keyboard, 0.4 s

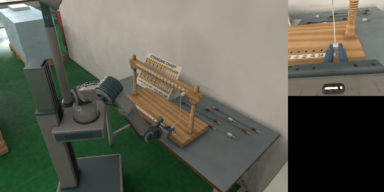R 166 872 961, 72 36 60, 64 0 -77, 13. Base. Camera 977, 0 55 83, 100 0 0

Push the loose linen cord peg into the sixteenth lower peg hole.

> d18 r5 w14 l1 x13
